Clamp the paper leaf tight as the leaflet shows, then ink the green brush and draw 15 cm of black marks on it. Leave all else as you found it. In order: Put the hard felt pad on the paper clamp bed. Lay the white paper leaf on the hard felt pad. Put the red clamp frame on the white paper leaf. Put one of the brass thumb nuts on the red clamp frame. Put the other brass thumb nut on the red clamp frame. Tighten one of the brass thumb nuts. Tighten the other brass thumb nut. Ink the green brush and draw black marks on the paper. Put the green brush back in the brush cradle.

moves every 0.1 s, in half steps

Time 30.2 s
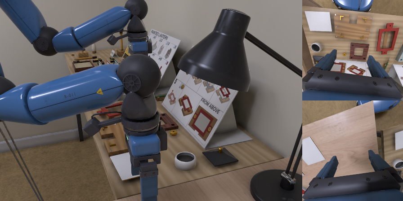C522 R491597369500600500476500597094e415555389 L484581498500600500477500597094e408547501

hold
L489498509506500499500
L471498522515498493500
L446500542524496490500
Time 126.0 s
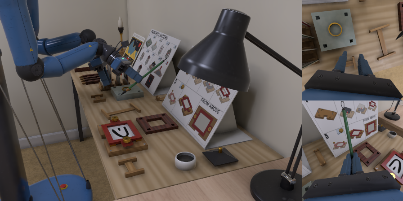C522 R484600553575560472481480404008e387571510 L442615587533594491497491400035e346570614

R531530617520460544500
R542534605518460545500
R554536589514464547500
R563540567509470546500
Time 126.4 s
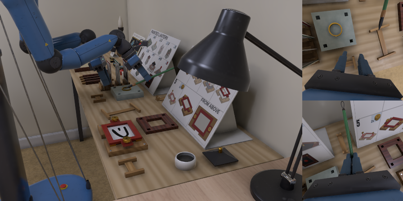C522 R493607576554584500514490401008e403567523 L441615587533594491497491400035e346570614

R571542548503474545500
R565548534502480538500
R548560522501486529500
R529566513501490518500
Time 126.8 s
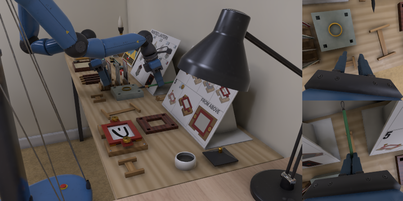C522 R506619585528596507531498405008e425555534 L442615588533594491497491400035e346570614

R514554503
R502536496
R498516497
hold
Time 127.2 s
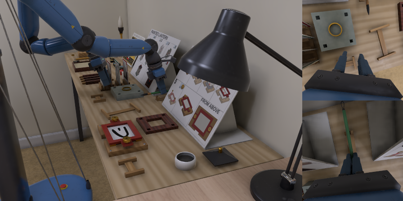C522 R508627586525596509533500406008e429551536 L442615587533594491497491400035e346570614

R500500500498500501500
R502502499
hold
hold
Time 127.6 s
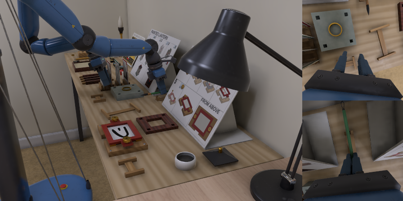C522 R508627586525597508533499406008e430551537 L442615587533594491497491400035e346570614

R499508498501502502500
R499520498
R500522500
R500518500500500500512
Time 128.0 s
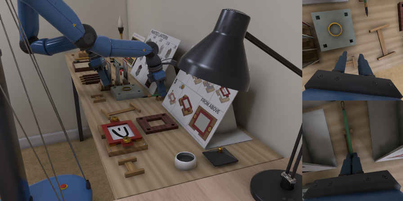C522 R508631585524597508532500405008e431549538 L442615587533594491497491400035e346570614

R500512500
R500508500
hold
hold
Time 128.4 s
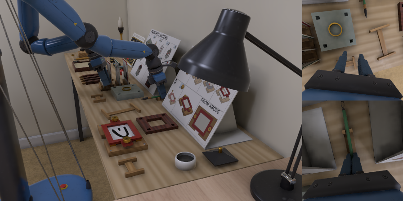C522 R508633586524597508532500405008e432549538 L442615587533594491497491400035e346570614

R499500498501500502500
hold
hold
hold
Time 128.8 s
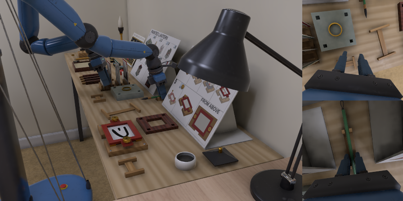C522 R508633585524597509532501405020e432549538 L442615587533594491497491400035e346570614

hold
R498482501
R500462500
R500438500
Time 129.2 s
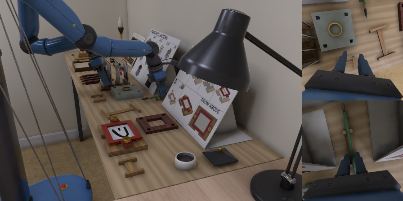C522 R508629585524597509532501405020e430550537 L442615587533594491497491400035e346570614

R497424499
R489434497
R477452493
R456464485
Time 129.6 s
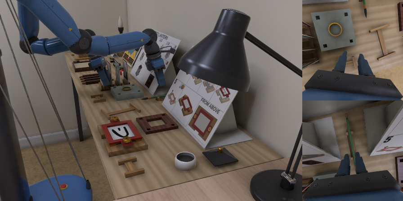C522 R506615585524597509533501405020e426555534 L442615587533594491497491400035e346570614

R440472478
R444480480
R461488486
R481496495
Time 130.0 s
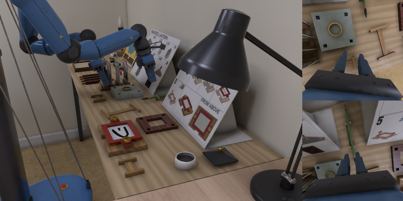C522 R495610581524597509532501405020e416561529 L441615587533594491497491400035e346570614

R496500500
hold
hold
hold
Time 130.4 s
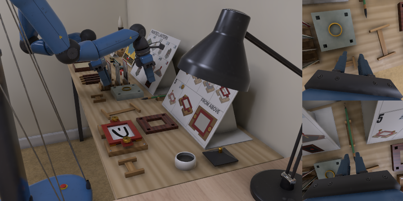C522 R494610581524597509532501405020e416561529 L442615588533594491497491400035e346570614

R499498498
hold
hold
hold
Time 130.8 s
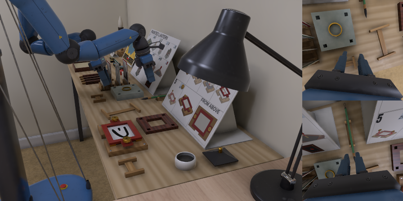C522 R494610580524597509532501405020e416561529 L442615587533594491497491400035e346570614

hold
hold
hold
hold
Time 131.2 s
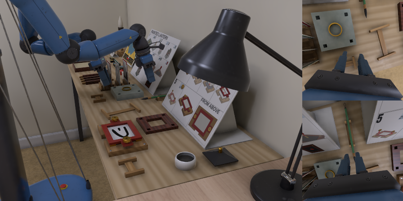C522 R494610581524597509532501405020e416561529 L442615587533594491497491400035e346570614

hold
hold
hold
hold
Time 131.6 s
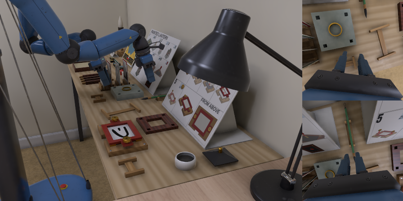C522 R494610581524597509532501405020e416561529 L442615587533594491497491400035e346570614

done
